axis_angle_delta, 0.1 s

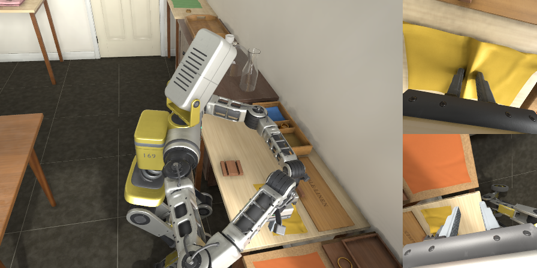R 323 -329 171, 0 0 -100, -97 -25 0, 40. L 444 -123 13, 0 0 -100, 22 -97 0, 26. Base. Camera 101 -802 936, 1 76 -65, 100 4 6

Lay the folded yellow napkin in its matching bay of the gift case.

right position: 0.0 0.0 0.0; rotation: 0.03 0.99 -0.11 0.1
left position: 0.3 0.2 -0.4; gripper: 1.6
base: 0.0 0.0 0.0
